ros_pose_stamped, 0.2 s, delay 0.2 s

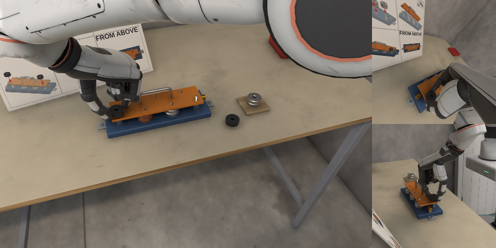R 640 341 75, 0 0 -100, 42 -91 0, 17, tips 22 39 176, 22 92 178, 9 64 89, -14 60 80, -31 59 72. Camera 139 359 507, 65 -25 -72, -36 -93 0
pose: {position: {x: 0.6404, y: 0.3408, z: 0.0746}, orientation: {x: -0.977, y: -0.213, z: 0.002, w: 0.001}}
gripper: {position: 0.0174}
thumb: {thumb_x: 0.0223, thumb_y: 0.0393, thumb_z: 0.1765}
index: {index_x: 0.0221, index_y: 0.0919, index_z: 0.1775}
middle: {middle_x: 0.0092, middle_y: 0.0641, middle_z: 0.0893}
ring: {ring_x: -0.0144, ring_y: 0.0602, ring_z: 0.0798}
little: {little_x: -0.0309, little_y: 0.0592, little_z: 0.0725}

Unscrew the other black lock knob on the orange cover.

pose: {position: {x: 0.6406, y: 0.3406, z: 0.0762}, orientation: {x: -0.944, y: -0.331, z: 0.000, w: -0.001}}
gripper: {position: 0.0022}
thumb: {thumb_x: 0.0222, thumb_y: 0.0479, thumb_z: 0.1747}
index: {index_x: 0.0228, index_y: 0.0848, index_z: 0.1760}
middle: {middle_x: 0.0092, middle_y: 0.0642, middle_z: 0.0894}
ring: {ring_x: -0.0147, ring_y: 0.0606, ring_z: 0.0794}
little: {little_x: -0.0303, little_y: 0.0591, little_z: 0.0725}
